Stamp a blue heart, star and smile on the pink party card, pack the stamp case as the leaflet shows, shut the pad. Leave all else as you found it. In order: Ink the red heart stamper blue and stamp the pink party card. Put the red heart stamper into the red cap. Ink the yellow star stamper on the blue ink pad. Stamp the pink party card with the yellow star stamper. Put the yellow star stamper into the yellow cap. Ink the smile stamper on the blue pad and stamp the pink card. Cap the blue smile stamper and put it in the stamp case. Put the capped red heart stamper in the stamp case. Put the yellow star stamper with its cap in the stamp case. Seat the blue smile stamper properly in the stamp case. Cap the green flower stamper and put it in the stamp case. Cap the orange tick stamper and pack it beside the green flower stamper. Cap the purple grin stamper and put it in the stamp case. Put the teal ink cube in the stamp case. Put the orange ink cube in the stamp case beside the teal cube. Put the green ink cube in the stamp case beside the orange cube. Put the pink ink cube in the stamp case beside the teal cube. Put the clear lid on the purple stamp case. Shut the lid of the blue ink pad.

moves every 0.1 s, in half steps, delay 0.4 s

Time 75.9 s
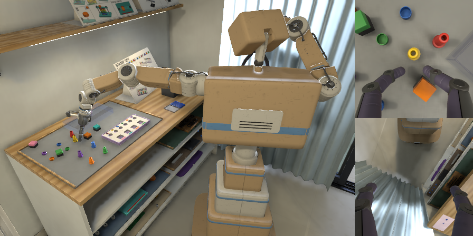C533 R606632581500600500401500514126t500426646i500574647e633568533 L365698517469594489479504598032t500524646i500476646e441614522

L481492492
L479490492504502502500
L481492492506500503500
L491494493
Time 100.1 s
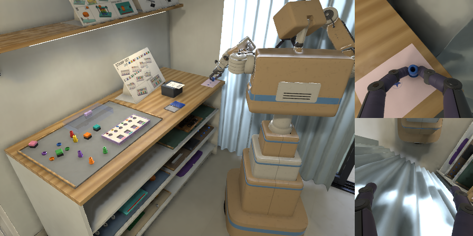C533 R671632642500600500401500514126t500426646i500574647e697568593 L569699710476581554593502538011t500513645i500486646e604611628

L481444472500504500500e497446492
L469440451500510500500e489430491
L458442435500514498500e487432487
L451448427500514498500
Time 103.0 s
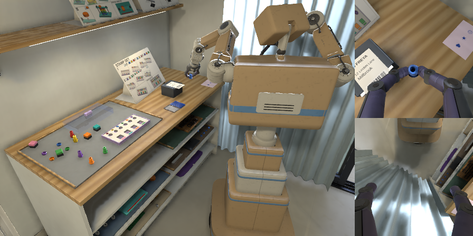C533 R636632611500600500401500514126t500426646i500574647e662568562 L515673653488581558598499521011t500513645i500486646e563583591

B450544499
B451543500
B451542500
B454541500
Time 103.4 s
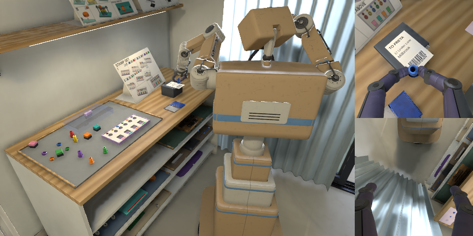C533 R611632590500600500401500514126t500426646i500574647e640568544 L491673632488581558598499520011t500513645i500486646e541583572

B454541500
B457537500
B460535499
B463533499
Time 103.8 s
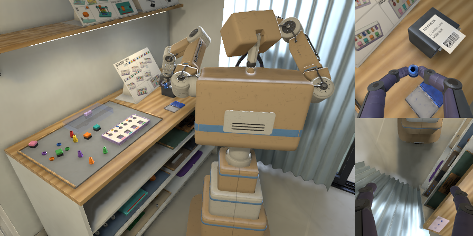C533 R593632574500600500401500514126t500426646i500574647e618568525 L472673616488581558598500520011t500513645i500486646e519583554

B467529500
B470526500
B476522500
B480518500
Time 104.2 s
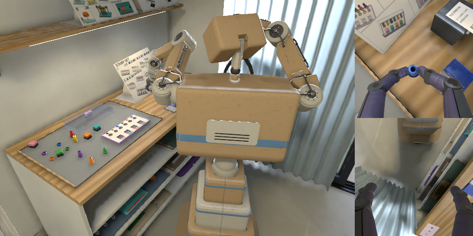C533 R575632559500600500401500514126t500426646i500574647e601568510 L454673601489581558598499520011t500513645i500486646e502583539

B484514500
B489510500
B493506500
hold
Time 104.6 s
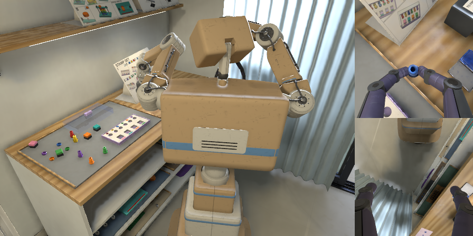C533 R562632548500600500401500514126t500426646i500574647e589568500 L442673591489581558598499520011t500513645i500486646e490583529

hold
hold
hold
hold
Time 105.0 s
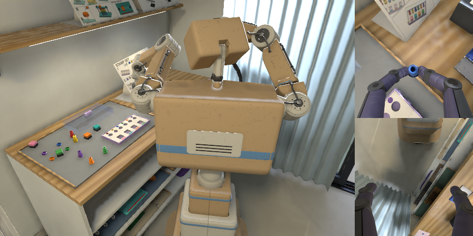C533 R560632546500600500401500514126t500426646i500574647e586568497 L440673588489581558598499520011t500513645i500486646e487583526

L486498480500498500500
L467500464500494500500
L445504446500490500500
L431506433500488500500
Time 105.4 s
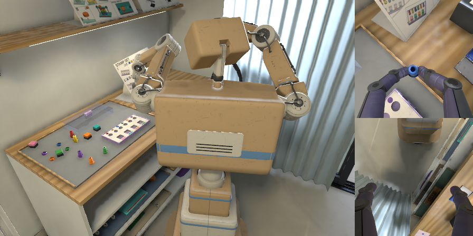C533 R560632546500600500401500514126t500426646i500574647e586568497 L440673589488581558598499520011t500513645i500486646e487583526

L423508424500488502500e439492510
L423506424500488502500
L425506424500488500500
L423506424498486500500
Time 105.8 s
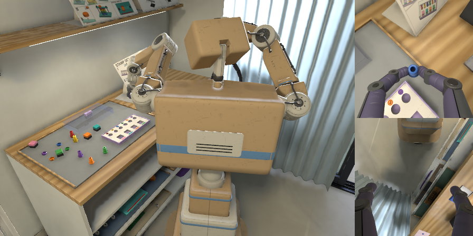C533 R560632546500600500401500514126t500426646i500574647e586568497 L428674578485581557596499527011t500513645i500486646e480582528

L423506424498486500500
L423506424500488502500
L423506424500488502500e407502482
L421506424500486500500e406502476
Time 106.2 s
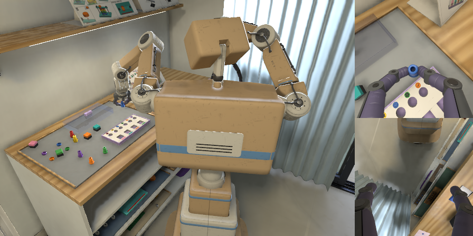C533 R560632546500600500401500514126t500426646i500574647e586568497 L411677562479581555593500536011t500513645i500486646e463580529

L423506424500486500500e412508473
L423506424500488502500e419514469
L423506426500488502500e423516466
L423506424500486502500e427518462
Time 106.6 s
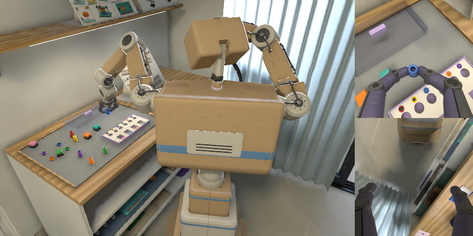C533 R560632546500600500401500514126t500426646i500574647e586568498 L393679545473581552589500545011t500513645i500486646e443580525

L425506424500486502500
L425508424500486502500
L423506426500486502500
L421506424500486502500
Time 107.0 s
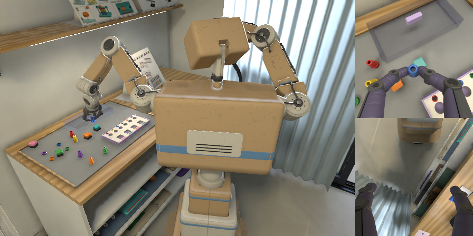C533 R560632546500600500401500514126t500426646i500574647e586568498 L373681527467581549584501554011t500513645i500486646e424583517

L423506424500486502500
L429506428500488502500
L444504442500490500500
L464500462500492502500
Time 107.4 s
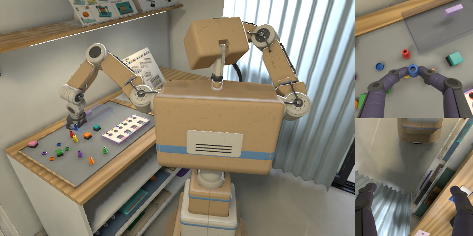C533 R560632546500600500401500514126t500426646i500574647e586568498 L356684511462581545578502562011t500513645i500486646e411589507

L482498480
hold
hold
hold
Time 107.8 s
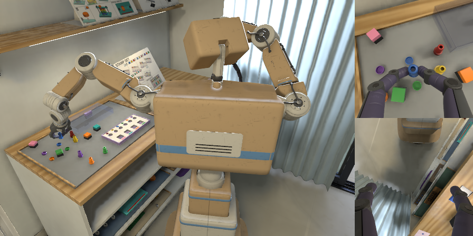C533 R560632546500600500401500514126t500426646i500574647e586568498 L345685501460581543574502567011t500513645i500486646e403594499

L491508505507500493500
L482520514516500486500
L476528520520500480500
L474530521520500480500
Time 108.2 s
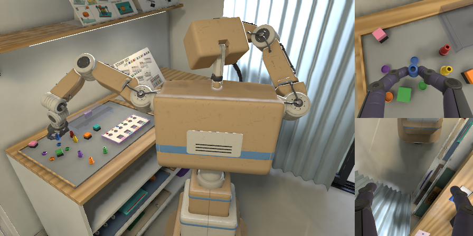C533 R560632546500600500401500514126t500426646i500574647e586568498 L344685500459581542574502567011t500513645i500486646e403594498

L480528516516500486500
L489524509509500491500
L498520504504500496500
L502514500
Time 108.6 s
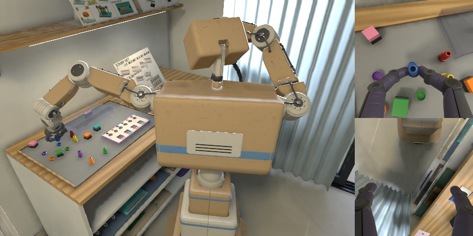C533 R560632546500600500401500514126t500426646i500574647e586568498 L339691505470580552573484566011t500513645i500486646e396602488

L500506496
hold
L498498496498500504500
L498496496493500507500
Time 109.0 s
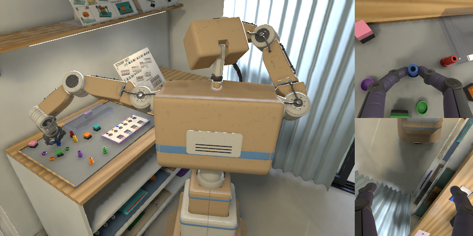C533 R560632546500600500401500514126t500426646i500574647e586568498 L338697507474579556572477566011t500513645i500486646e394607483

L502496498489500513500
L506498501484500518500
L508500503482500520500
L510500503482500518500e519472534
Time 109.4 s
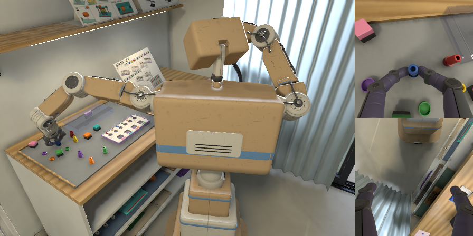C533 R560632546500600500401500514126t500426646i500574647e586568498 L337697506472579554573481566011t500513645i500486646e394607484

L506502501489500511500
L504502500
L502504496
L502504496
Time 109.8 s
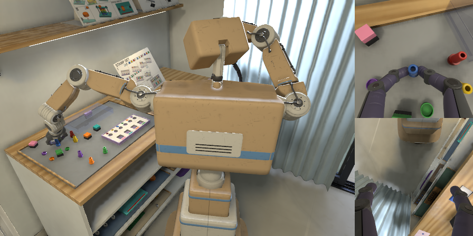C533 R560632546500600500401500514126t500426646i500574647e586568498 L338698506460580544574499567011t500513645i500486646e398601492

hold
hold
L500498498
L500494498
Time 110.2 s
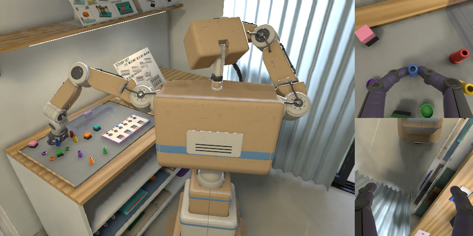C533 R560632546500600500401500514126t500426646i500574647e586568498 L338699507459580543574502567011t500513645i500486646e398601492

hold
hold
hold
L502500498
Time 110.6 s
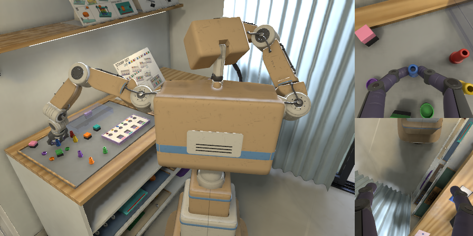C533 R560632546500600500401500514126t500426646i500574647e586568498 L338699507459581543574502567011t500513645i500486646e398600493

L502502498
L502504496
L502508496
hold
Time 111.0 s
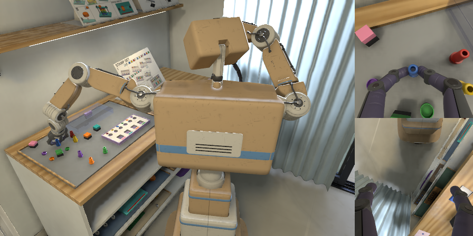C533 R560632546500600500401500514126t500426646i500574647e586568498 L338699507459581543574502567011t500513645i500486646e398601493

hold
L502498498
L502492498
hold
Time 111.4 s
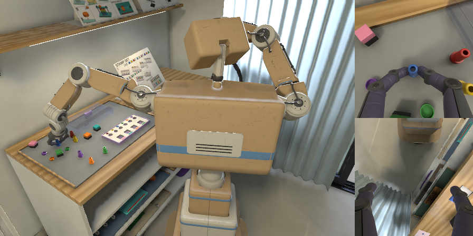C533 R560632546500600500401500514126t500426646i500574647e586568498 L338699507459580543574502567011t500513645i500486646e398601492

hold
L502494496
hold
L502492498
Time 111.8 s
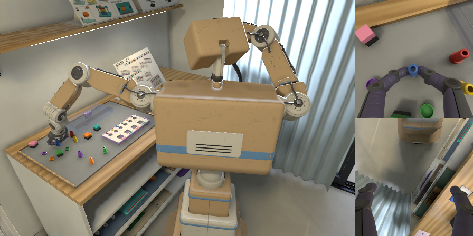C533 R560632546500600500401500514126t500426646i500574647e586568498 L338699507459581543574502567011t500513645i500486646e398601493

L502474498
L506452501
L525438509500506500500
L547438517500512500500
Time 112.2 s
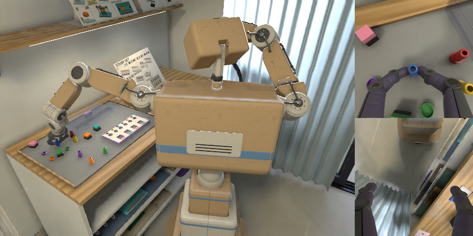C533 R560632546500600500401500514126t500426646i500574647e586568498 L338698507459581543574502567011t500513645i500486646e399600493

L572462527500518500500
L595484538500524498500e527472527
L604494543500528498500
L604496545500528498500
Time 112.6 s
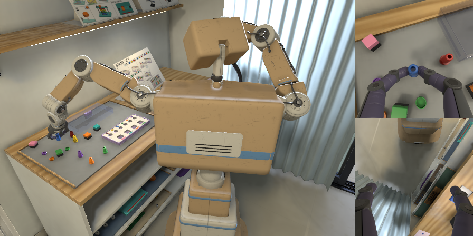C533 R560632546500600500401500514126t500426646i500574647e586568498 L343687509461581544577502564011t500513645i500486646e403593498

L599496550500528498500
L595496558500528498500
L592498564500528498500
L594498564500528498500e539484530
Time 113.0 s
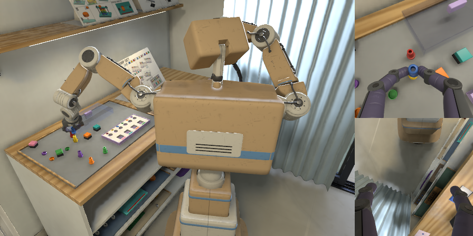C533 R560632546500600500401500514126t500426646i500574647e586568498 L367685519471581551588502547011t500513645i500486646e410587505

L593496554500528500500
L600494546502528500500
L602494527500528498500
L601494510500526498500
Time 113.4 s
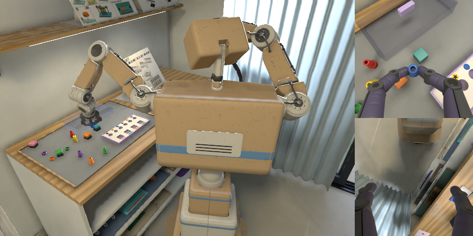C533 R560632546500600500401500514126t500426646i500574647e586568498 L384685532480581555595502531011t500513645i500486646e419583512

L582496502500520498500
L556496500500514498500
L530498499500508498500
L510498497
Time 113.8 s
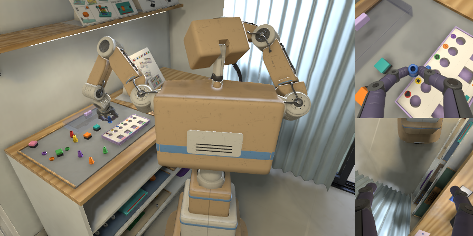C533 R560632546500600500401500514126t500426646i500574647e586568498 L409685539493581559600502509011t500513645i500486646e427580517

hold
hold
hold
hold
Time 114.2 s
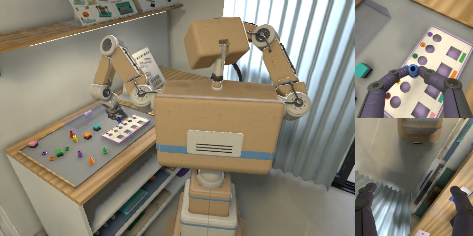C533 R560632546500600500401500514126t500426646i500574647e586568498 L414685539496581559600501504011t500513645i500486646e428580518

L500512498
L500528498
L498538496e474536501
L500538496
L502528496
L502520496
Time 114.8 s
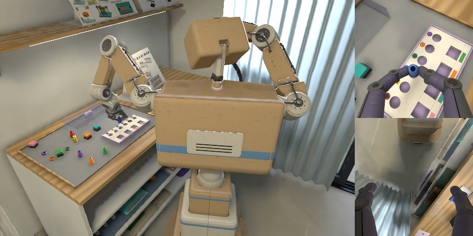C533 R560632546500600500401500514126t500426646i500574647e586568498 L414687539496581559600501504011t500513645i500486646e426583518

L502514498
L500510498
L500506496
hold
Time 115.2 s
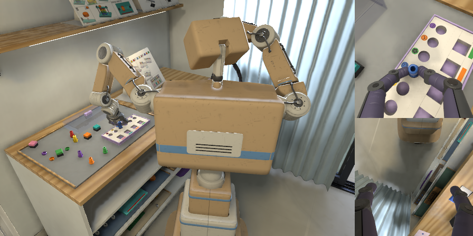C533 R560632546500600500401500514126t500426646i500574647e586568498 L414695539496581559600501504011t500513645i500486646e422590518

hold
Lt500489496i500517493
Lt500496499i500506498
Lt500501500i500499500
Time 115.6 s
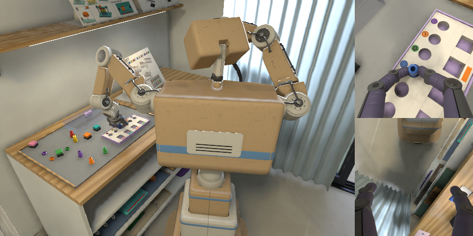C533 R560632546500600500401500514126t500426646i500574647e586568498 L414698539496581559600501504011t500513645i500486646e421592518

Lt500503500i500497500
Lt500506500i500496500
Lt500509500i500494500
Lt500510501i500493500
Lt500511502i500494501
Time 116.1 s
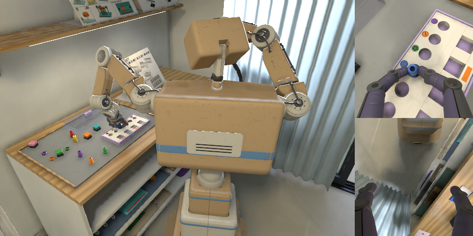C533 R560632546500600500401500514126t500426646i500574647e586568498 L414698539496581559600501504014t500514645i500483646e421592518

Lt500508502
L502496498t500507502i500501501
L502494498t500498500i500507498
L504476498t500489497i500517494
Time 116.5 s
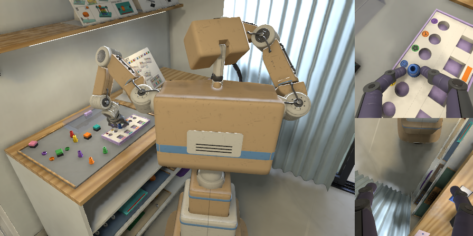C533 R560632546500600500401500514126t500426646i500574647e586568498 L414698539496581559600501504027t500521645i500477646e421592518

L498454500t500481493i500524490
L476442500498502500500t500502501i500496502
L448444499494506501500t500508502i500488504
L422464494490506501500t500510503i500486504
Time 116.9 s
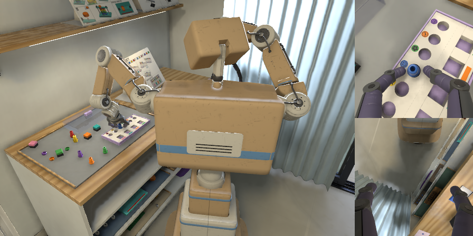C533 R560632546500600500401500514126t500426646i500574647e586568498 L414694539496581559600501504014t500517644i500486643e422590518

L405484486488506501500t500505501i500493502
L403494468488508501500t500501500i500498500
L408494452488508501500e453514467
L408492452488506501500e452516463
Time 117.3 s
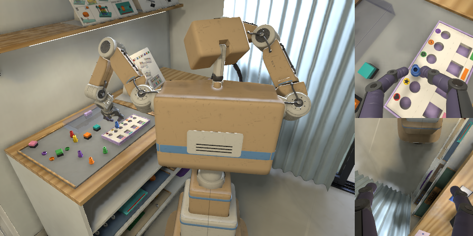C533 R560632546500600500401500514126t500426646i500574647e586568498 L403686539498583555600502501027t500523646i500479646e426581517

L404494460486506501500e450524463
L401494468488508501500
L398494471488506503500t500501500i500499500
L402496474488506503500
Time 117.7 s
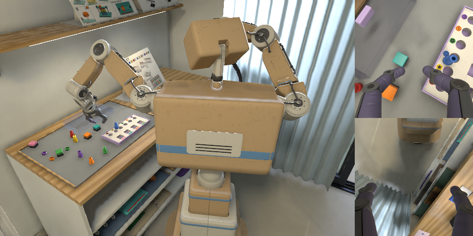C533 R560632546500600500401500514126t500426646i500574647e586568497 L382685531502588547600501495030t500524646i500477646e416585510

L406494474490506503500
L428494478492504503500
L451494485496504502500
L475494493498502502500
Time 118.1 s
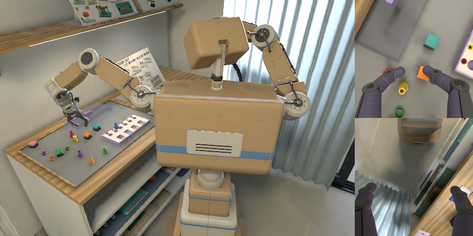C533 R560632546500600500401500514126t500426646i500574647e586568498 L360685524504593537599499489031t500524646i500476646e404593499

hold
L502496498
hold
L502498498
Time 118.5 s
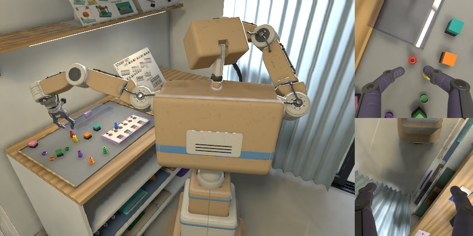C533 R560632546500600500401500514126t500426646i500574647e586568498 L348685521505595532599499486032t500524646i500476647e397601488

L503514506
L507532515
L506544517
L507546515
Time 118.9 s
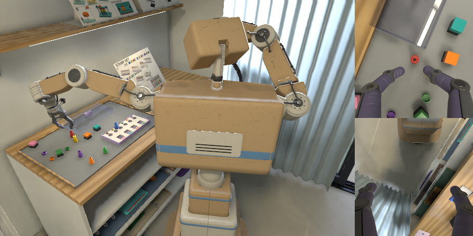C533 R560632546500600500401500514126t500426646i500574647e586568498 L348685521505595532599500487032t500524646i500476647e397601488

L505538507
L504526500
L502510498
hold
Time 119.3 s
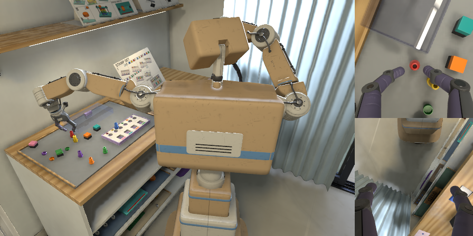C533 R560632546500600500401500514126t500426646i500574647e586568498 L348694525505595532599500486032t500525646i500476647e396607490

hold
hold
hold
L504494496
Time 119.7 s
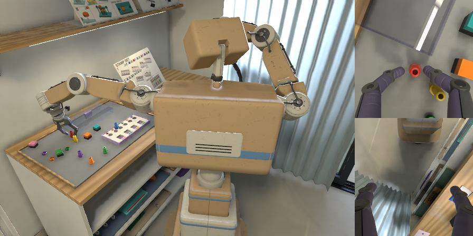C533 R560632546500600500401500514126t500426646i500574647e586568498 L348699525505595532599500487032t500525646i500476647e396609490

hold
hold
L504496496
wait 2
L504496496
Lt500496500i500505500
L504494496
L504494496t500496500
